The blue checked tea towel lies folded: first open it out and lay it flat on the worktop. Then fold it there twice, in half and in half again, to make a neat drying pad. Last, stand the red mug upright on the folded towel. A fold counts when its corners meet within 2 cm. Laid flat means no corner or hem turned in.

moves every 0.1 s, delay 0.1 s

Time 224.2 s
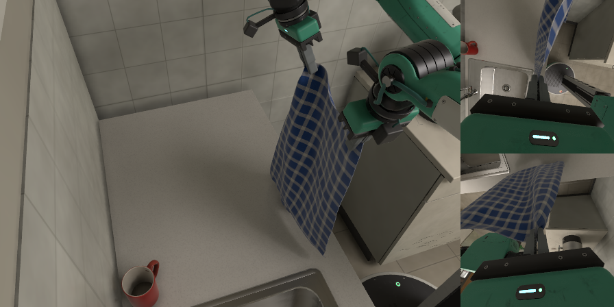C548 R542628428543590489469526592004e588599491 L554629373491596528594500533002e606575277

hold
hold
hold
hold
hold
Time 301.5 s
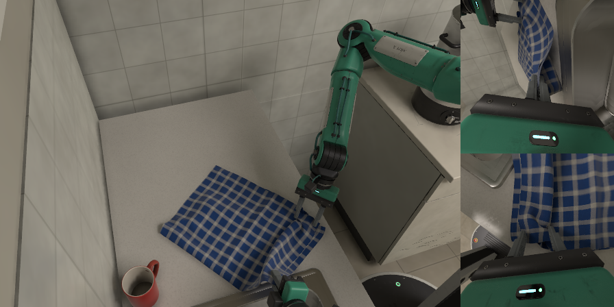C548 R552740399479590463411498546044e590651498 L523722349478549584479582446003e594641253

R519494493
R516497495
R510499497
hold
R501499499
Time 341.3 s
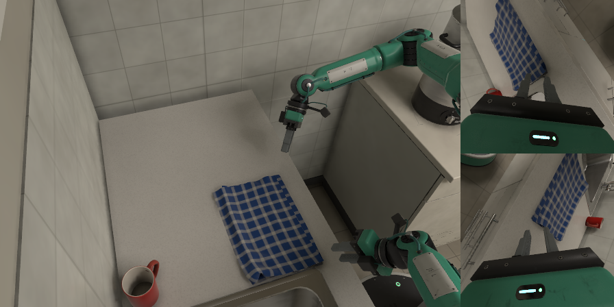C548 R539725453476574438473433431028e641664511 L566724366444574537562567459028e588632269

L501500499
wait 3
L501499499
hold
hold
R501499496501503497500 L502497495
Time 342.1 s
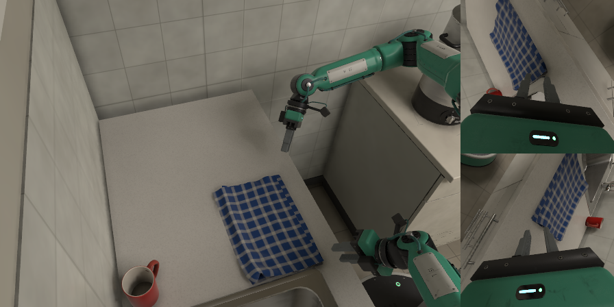C548 R539725453476574437473433431028e641665511 L566725366444574536562567459028e588632269

R500500494501506494500 L503494491
R500502491502509490500e487494501 L504490486
R500503491502511488500e485496500 L505488484
R499503490503512487500e481492501 L505488482
R499503490503513486500e477485502 L506488483
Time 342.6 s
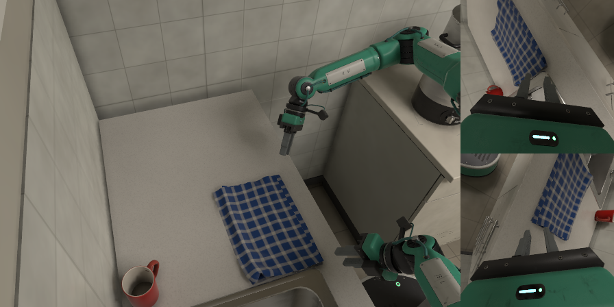C548 R538726450479579443454440434028e635661511 L568721360444574537562567459028e590627263

R499503490502513486500e474480502 L505488483
R499503490502512486500 L505487482
R500504490503512486500 L505487482500500499500
R500503490503512487503 L505487482
R500503490502512487500 L505488482
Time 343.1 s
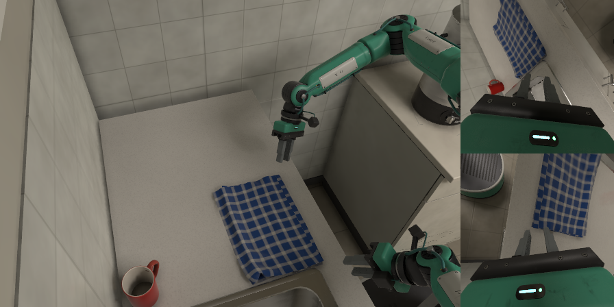C548 R537729445488586450429457444028e624652512 L569715352444574537562567459028e594622255

R499502490502512486500 L505488482
R499502490503512486500 L505488482
R499504491503512487500 L505487482
R500508490502511489500 L506485478e515482482
R501513490501509491500 L507483475e519480478
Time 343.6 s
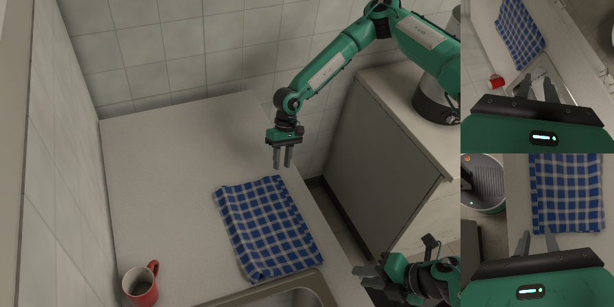C548 R536732439500590456409481462031e601631506 L572708342444574537562567459028e601613244

R501514491501505494500e463477479 L507484477e518482481
R501512493e472485482 L506488483e514486486
R501507496e484492489 L503493491e508492493
Re494498496 Le503497497
hold
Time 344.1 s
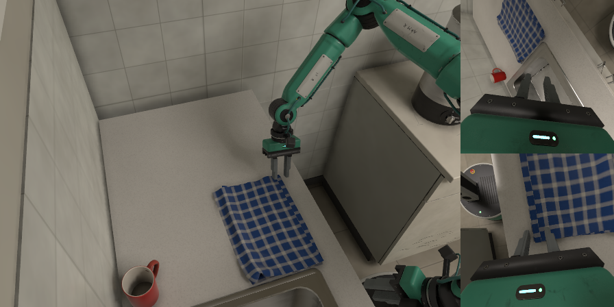C548 R535739436504590456406488468031e589624499 L574702333444574537562567459028e608607238

L502499500
R502498500
hold
R501499499
R500502499
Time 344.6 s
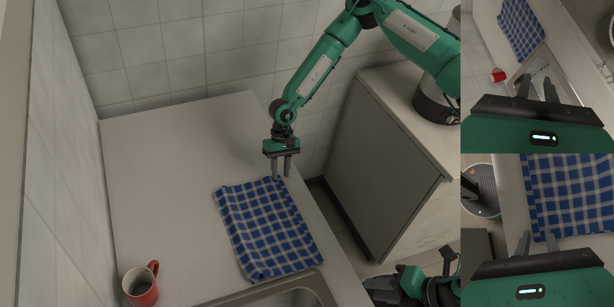C548 R535738436504590456406488468031e589624499 L574702333444574537562567459028e608607238

R500504499
R501504500
R501504499e491499494
R501503499e490498493
R501503499e492496494
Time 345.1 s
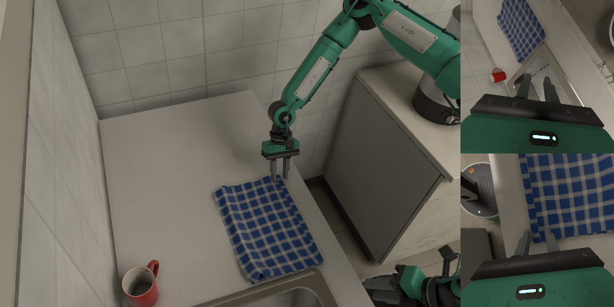C548 R535741436504590456406488468031e586624497 L574702333444574537562567459028e608607238

R501502500e493498495
R501501500
R502500500
R502501500
hold
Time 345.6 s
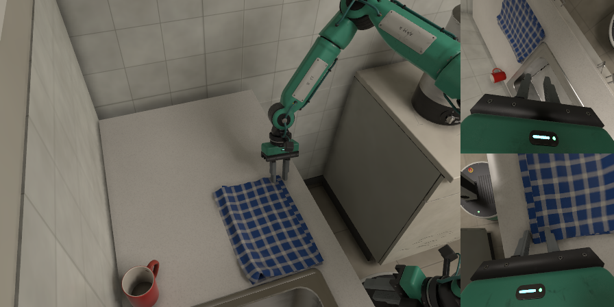C548 R535743436504590456406488468031e585624496 L574702333444574537562567459028e608607238

R501500500
R501499499
R502498499
hold
hold
R501499500
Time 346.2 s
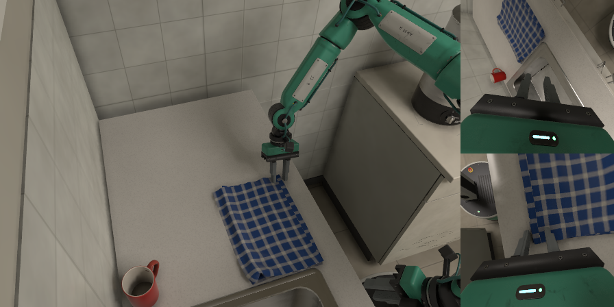C548 R535743436504590456406488468031e585624496 L574702333444574537562567459028e608607238

hold
R501499500500500501500
R501499500500500502500
R501500500499500503494e500499500
R502500500499500503500
R504499500500500503497
R504499500500500502500
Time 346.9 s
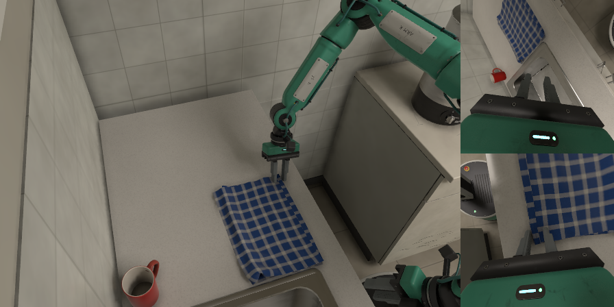C548 R535743436500589455407484468022e586623497 L574702333444574537562567459028e607607238

R504499500499500502496
R504500500499500503500
R505499500499500503496
R505499500499500503500
R503500500499500503500
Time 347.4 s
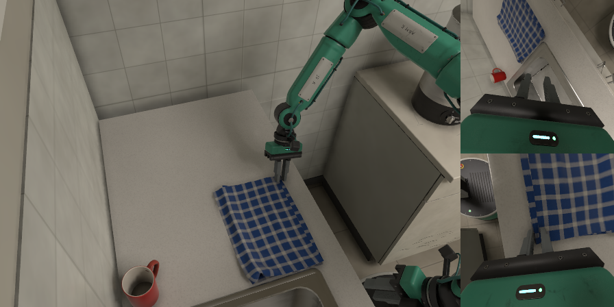C548 R536743436496589454407480468015e589624499 L574702333444574537562567459028e607607238

R503499500
hold
hold
R502499500500500500507
R503499500
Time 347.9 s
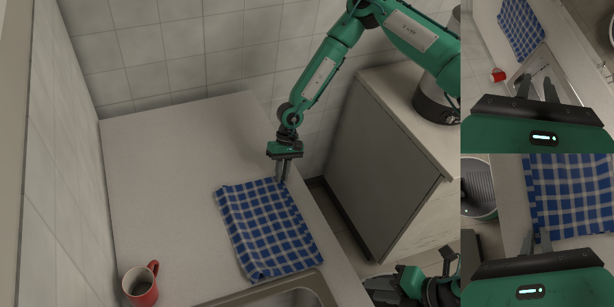C548 R536743436494588453408477468014e591625500 L574702333444574537562567459028e608607238

R504498500
R506494501
R504489500500500500505
R502482500
R501478500500500500504
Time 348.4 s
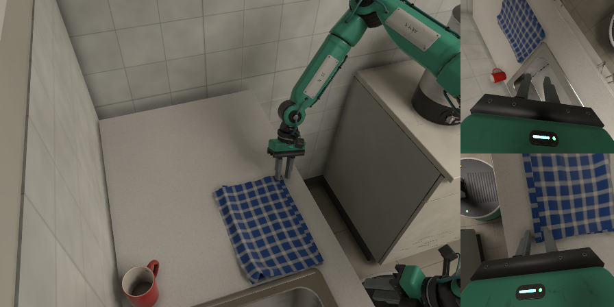C548 R537739437493588453408476469026e594624502 L574702333444574537562567459028e607607238

R501478500
R501483500
R502490500
hold
hold
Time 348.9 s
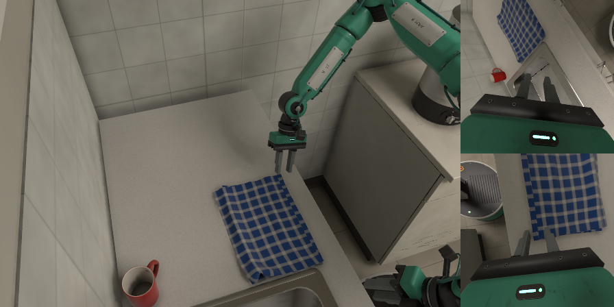C548 R537732437494588453408477469030e597621503 L574702333444574537562567459028e608607238

hold
hold
hold
R502498500
R501497501
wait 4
R499497499499501501500
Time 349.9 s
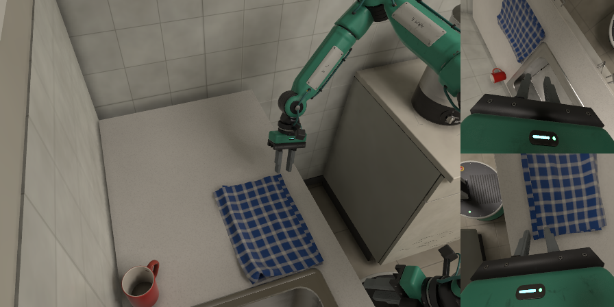C548 R537732438494588453408477469030e597621503 L574702333444574537562567459028e608607238

R495496498497503503500
R489493497495505505500
R483491497493507506500
R478488497491509508500e510515506
R472486497489512510500e511517506
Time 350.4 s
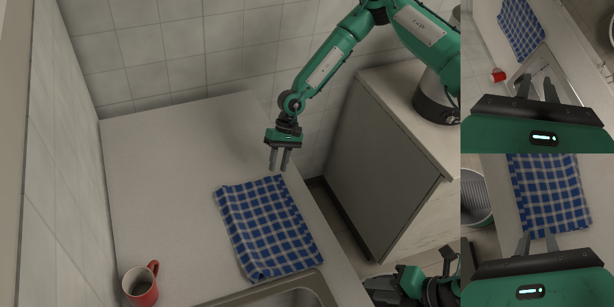C548 R529729436481582446408466481030e602626506 L574702333444574537562567459028e608607238

R467484498488514512500
R464482499487515513500
R460479501486517514500
R457479504485519514500
R456479506485521514500e511541501
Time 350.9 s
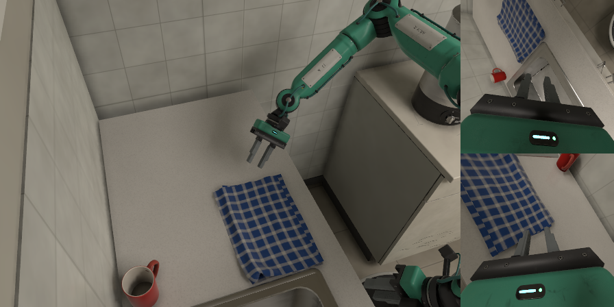C548 R511721437451562439416447513030e607636508 L574702333444574537562567459028e608607238

R455480507485523513500e507544497
R455482507485524511500e503546493
R455486506484524510500
R457490504484524507500e493550483
R459495499485524504500e487551477
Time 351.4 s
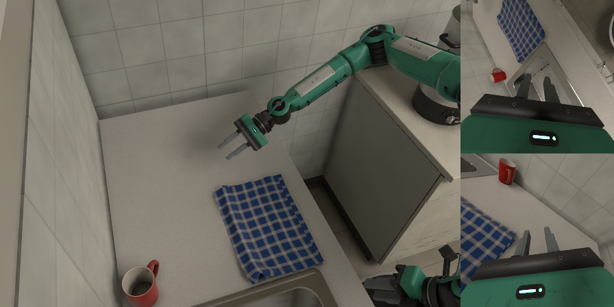C548 R484713441416532456445444563030e609664504 L574702333444574537562567459028e608607238

R462499493486522501500e482547473
R465503484486520498500e477545468
R467504474487517495500e472540464
R470506463488514492500e468535459
R474505453489511489500e465529456
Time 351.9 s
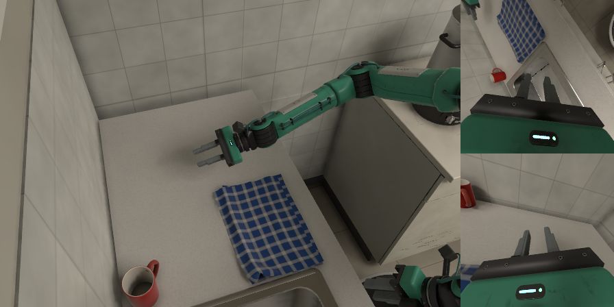C548 R466715432407530479469465588030e597685488 L574702333444574537562567459028e608607238

R478503443490507488500e463523454
R482500437492503487500e463517453
R487496432493500487500
R492491429494498487500
R496488429495496488500
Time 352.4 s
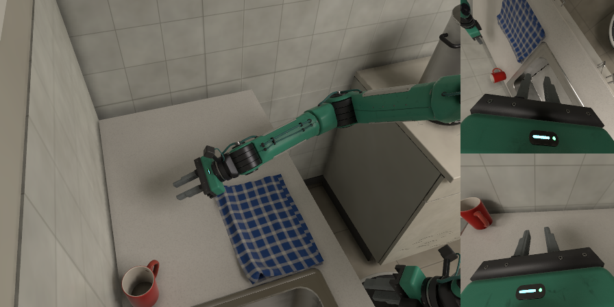C548 R457716399415548478468486594030e579693464 L574702333444574537562567459028e607607238

R500484432497494489500e470498458
R504483436498493490500
R506482442498492491500
R507482449499492493500
R508483456499493494500
